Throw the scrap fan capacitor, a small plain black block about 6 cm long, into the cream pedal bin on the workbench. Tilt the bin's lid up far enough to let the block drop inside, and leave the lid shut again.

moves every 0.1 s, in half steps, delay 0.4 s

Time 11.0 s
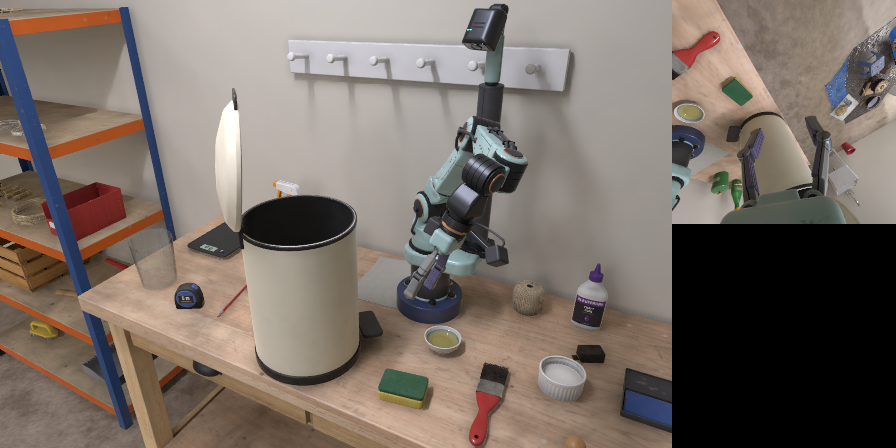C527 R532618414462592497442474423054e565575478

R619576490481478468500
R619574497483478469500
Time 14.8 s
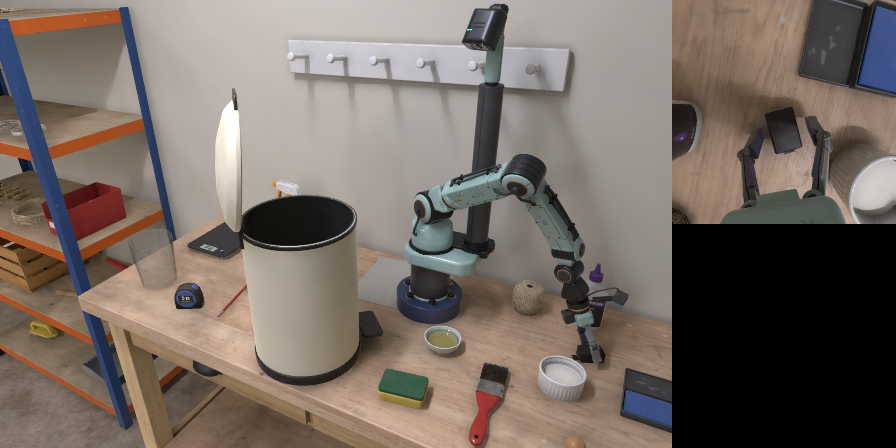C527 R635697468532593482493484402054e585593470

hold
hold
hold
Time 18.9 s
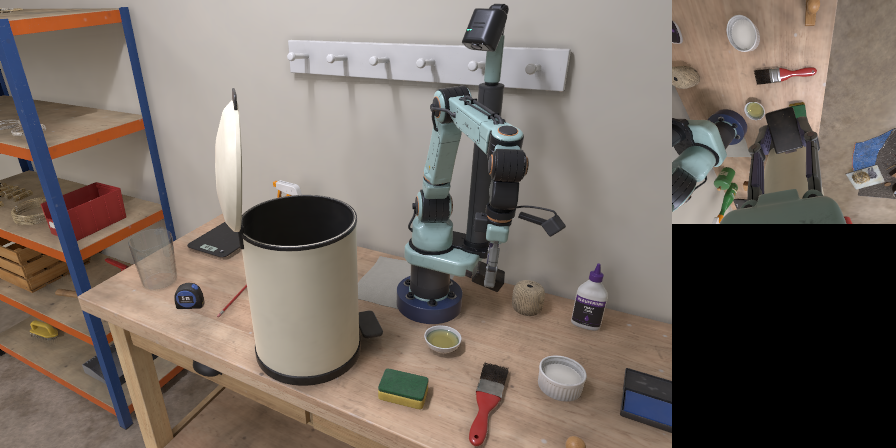C527 R560620434498600510470509405034e555564495

R378456543496512511500
R377460550496512511500
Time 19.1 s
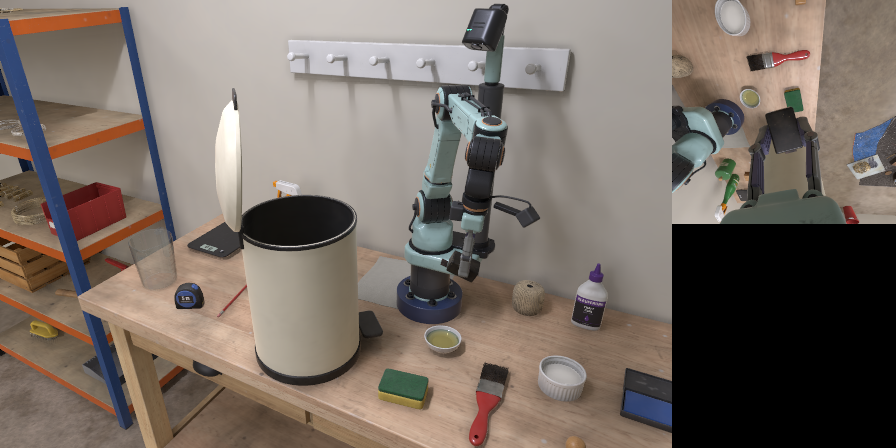C527 R549616435495599510467508406034e556564497

R379464555496512511500
R380470561496510511500
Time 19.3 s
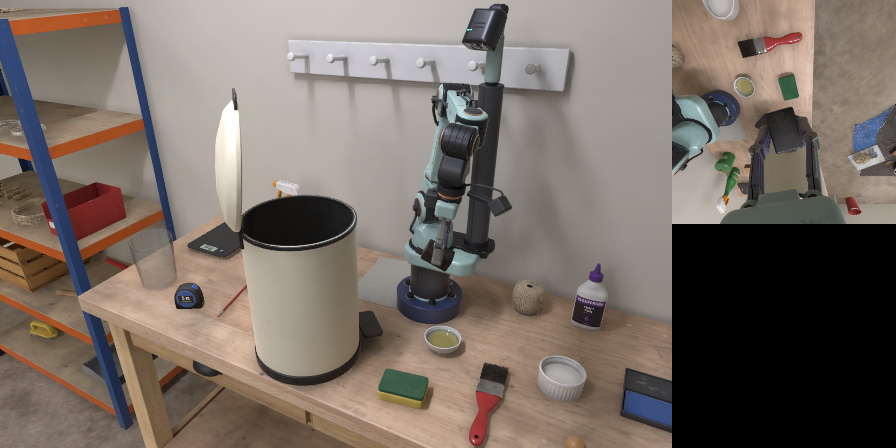C527 R538611438492599510463506407034e556563498

R384474565493510512500
R386480571493510512500
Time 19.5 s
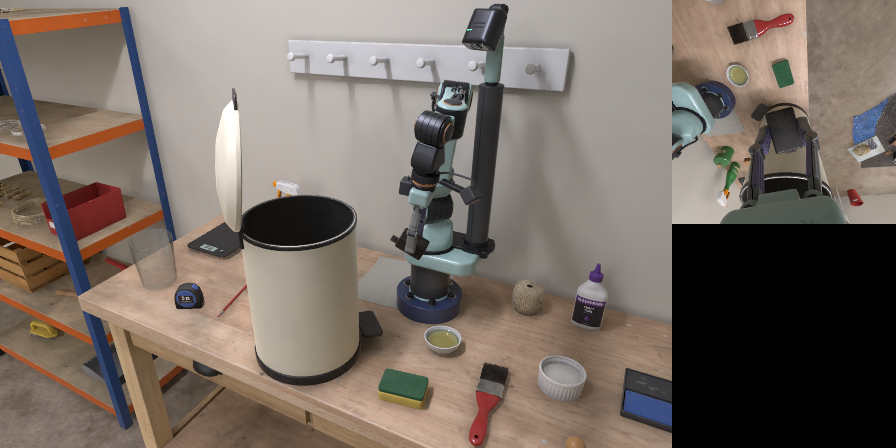C527 R528607442489599509459503409034e556562500

R387486576493510512500
R389494582496508511500
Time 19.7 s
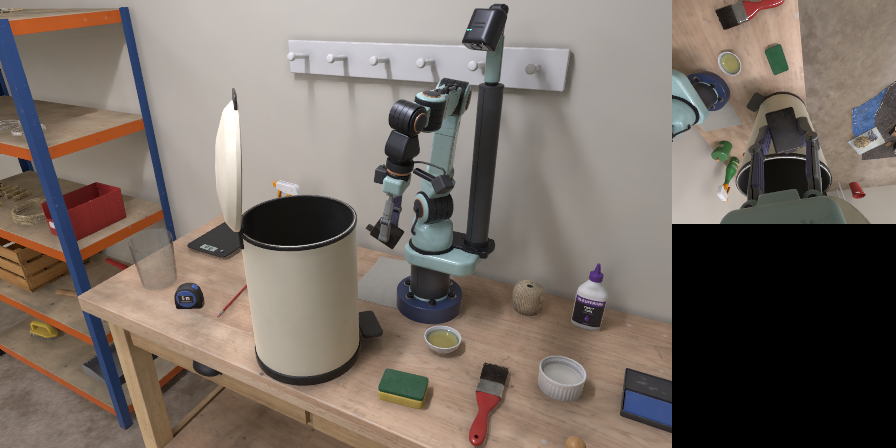C527 R517604447486599508456501410034e556562502

R396504586498508512500
R402514587499506513500
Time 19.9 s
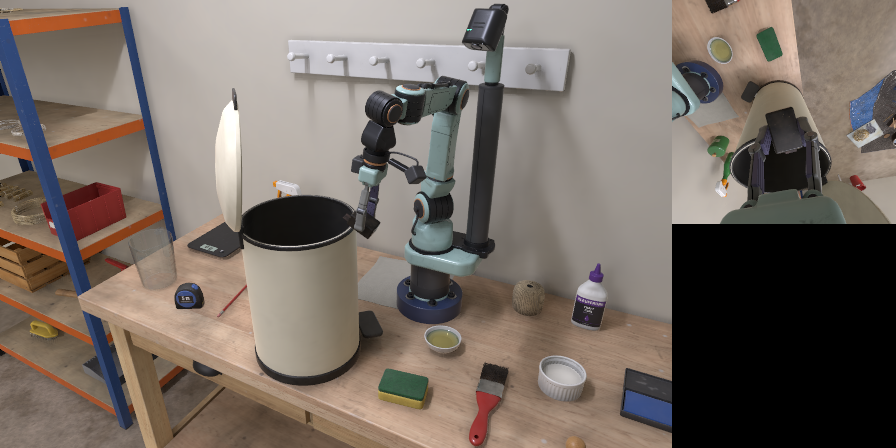C527 R507602453484598506454498411034e555561503

R415526580501506514500
R432534571501504514500
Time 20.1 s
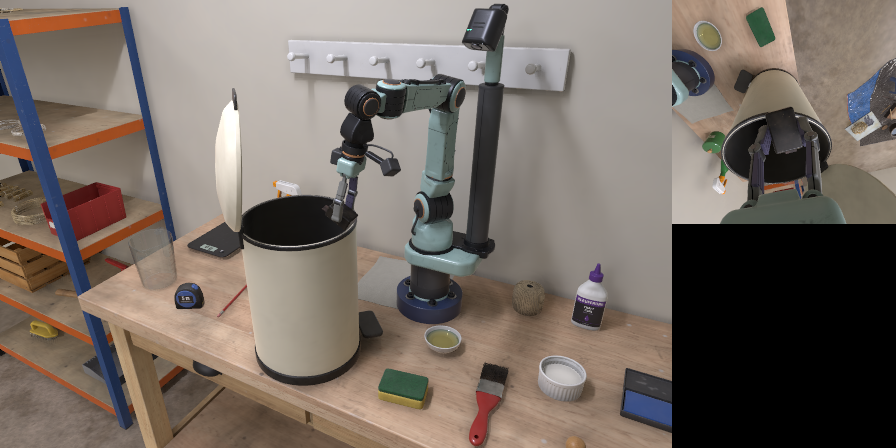C527 R497601460481598504451494413034e553561505

R450536555504502514500
R468532539504500509500e502500504
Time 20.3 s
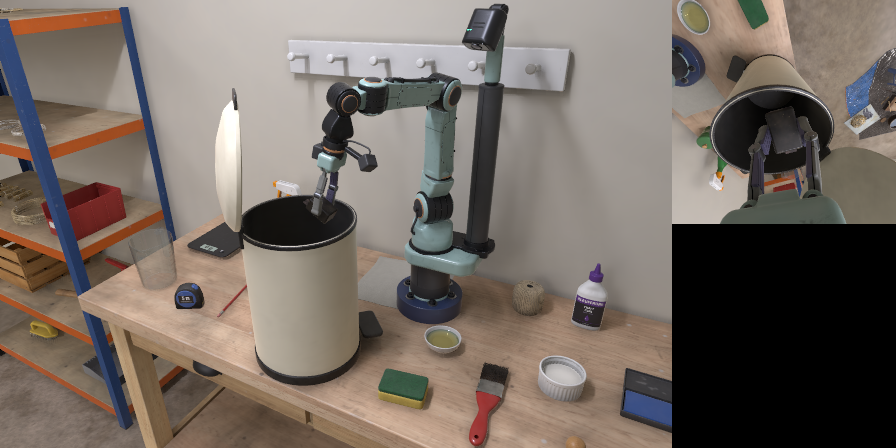C527 R488601467477597504449492414034e552560507

R483522522503500506500e505500496
Re504500498
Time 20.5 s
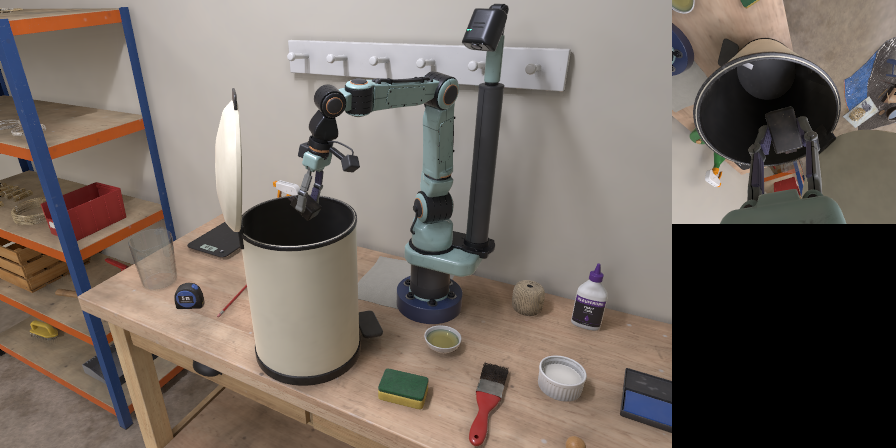C527 R481604474473596505448490415034e550560509

hold
hold
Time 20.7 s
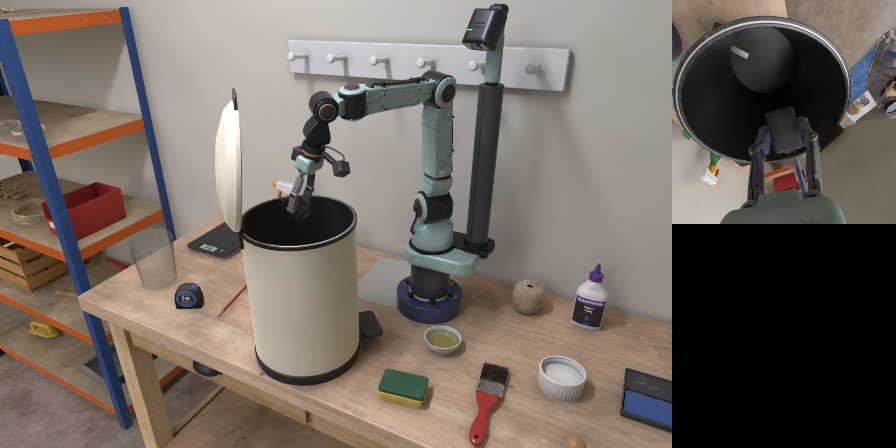C527 R477607479470595506448489415034e550560511

hold
R500500500500500500521
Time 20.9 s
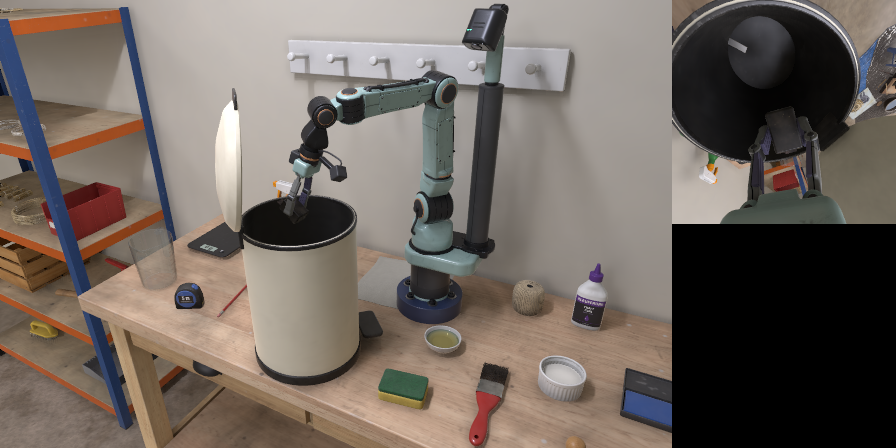C527 R476609481468595507448489415034e550560511

hold
hold
hold
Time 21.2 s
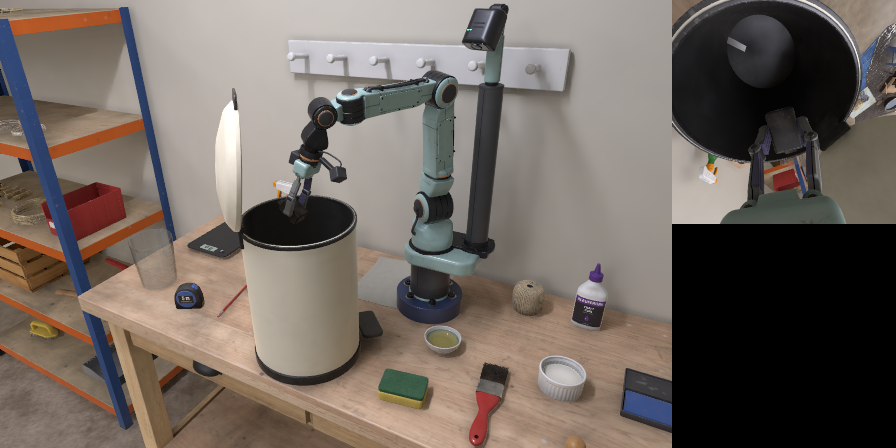C527 R475609481468594507448489415034e550560511

hold
hold
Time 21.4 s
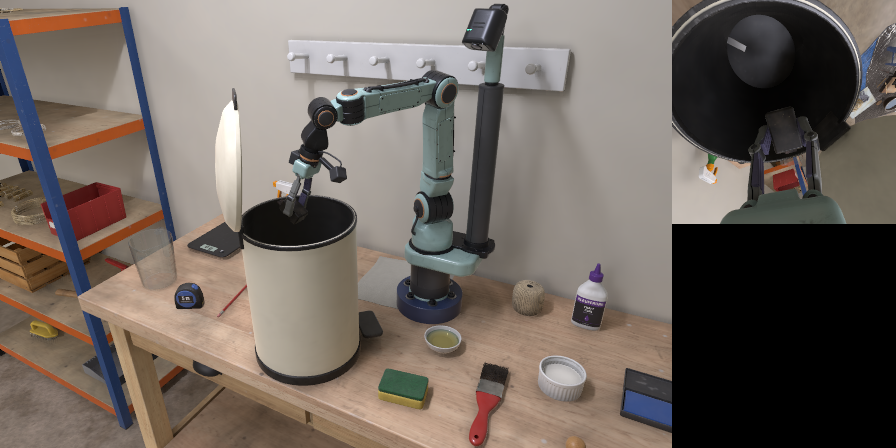C527 R475609481468594507449489415034e550560511

hold
R495480497499504502491
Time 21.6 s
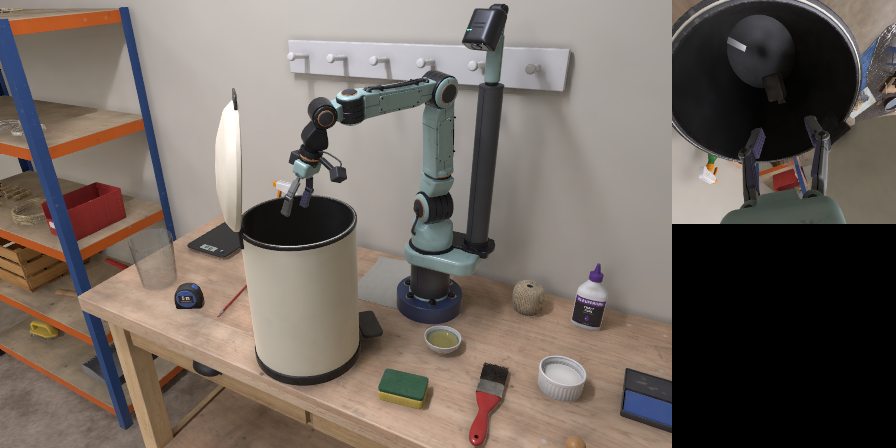C527 R475609481468594507449489415055e550560511

R489458496497508505500
R483430493495514509500
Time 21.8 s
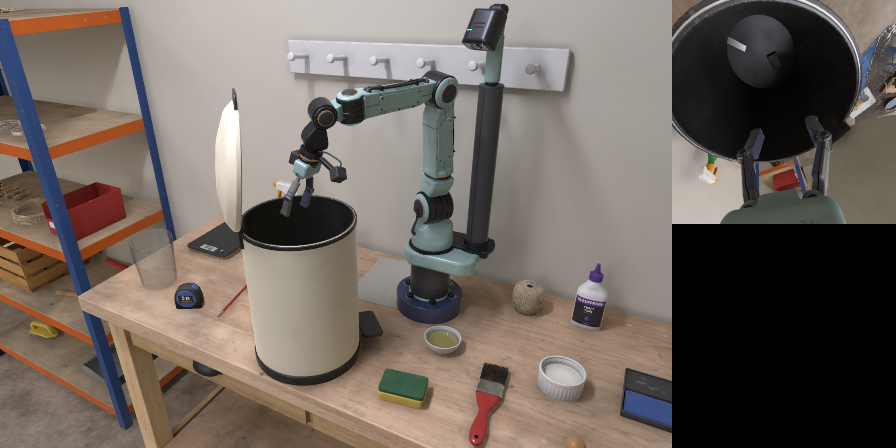C527 R475609481468594507448489415055e550560511

R482408492495516513500
R482390487494516519500
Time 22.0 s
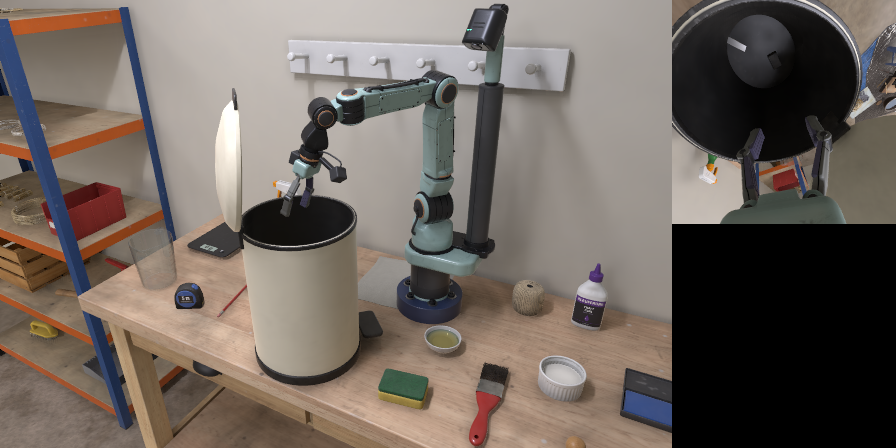C527 R475609481468594507448489415055e550560511

R483380486494516527500
R487376483497516533500
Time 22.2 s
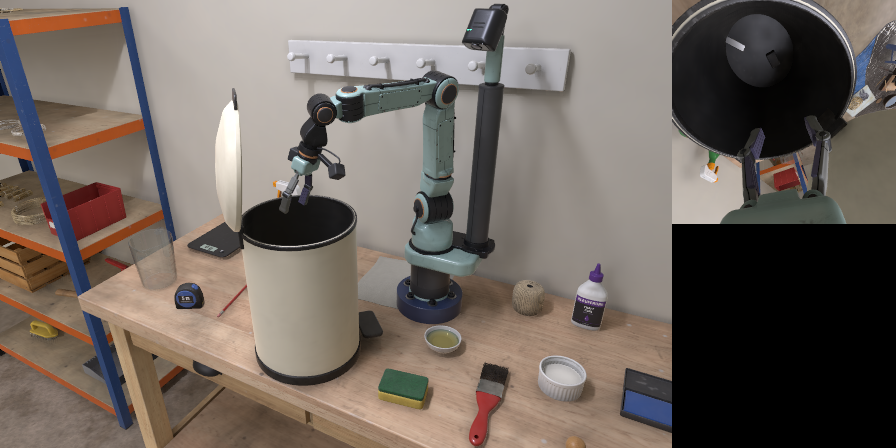C527 R475606481467594507447487416048e550560510

R491380479501516538500
R494392478509514540500
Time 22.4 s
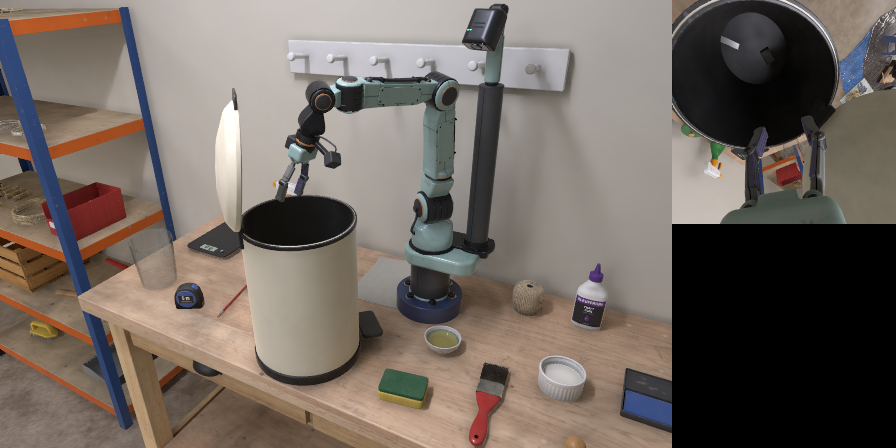C527 R473596480463593507443483420046e550561506

R495406476515514538500
R493418475520514537500
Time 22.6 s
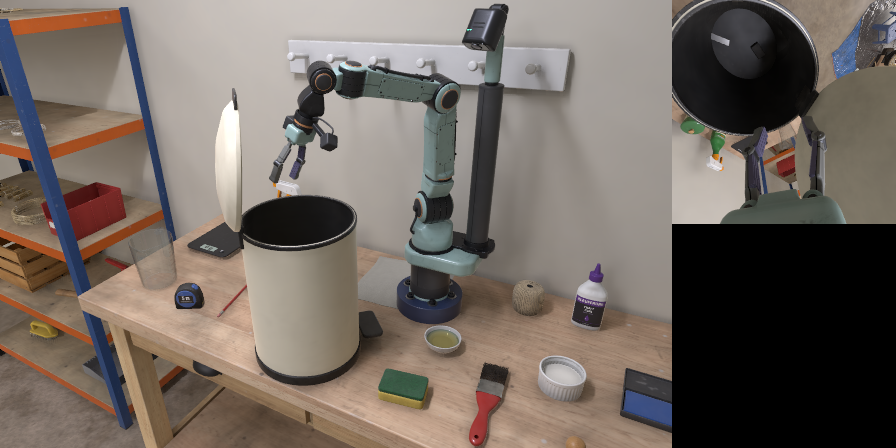C527 R471588479458591507441478422046e550561505

R493428475523516536500
R491438476524518534500
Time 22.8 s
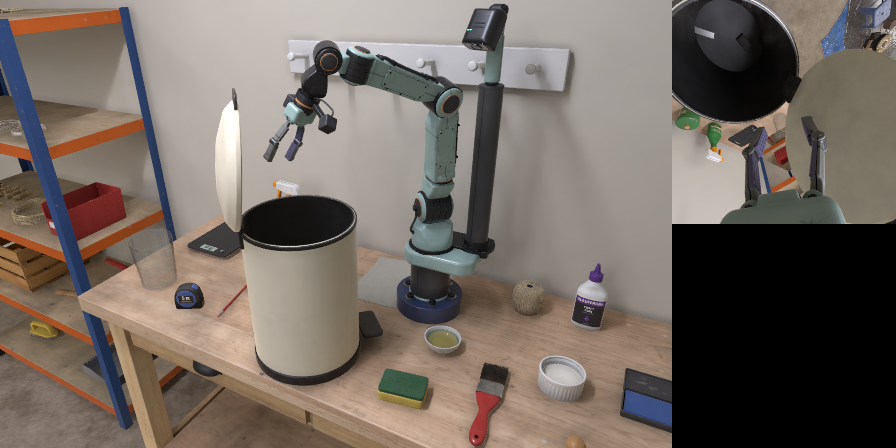C527 R471577478449586509440472425046e551562501

R488444477524518534500
R484450479525518533500
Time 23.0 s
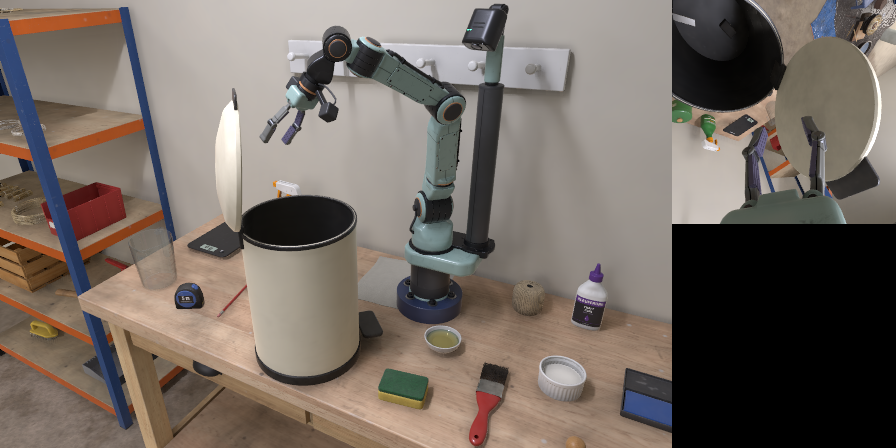C527 R470569476440579514440468427046e551564495

R483456481524516530500
R482462483524516527500
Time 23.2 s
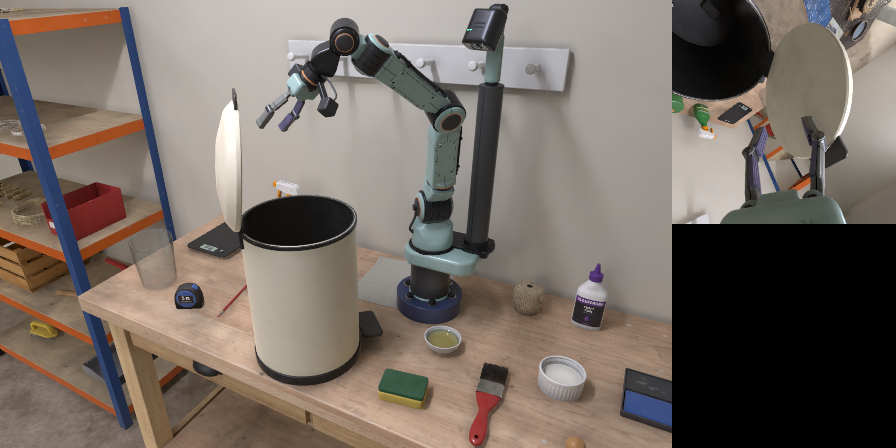C527 R470562473433571522440466427046e550567489

R478468485523514525500
R475476491519514523500
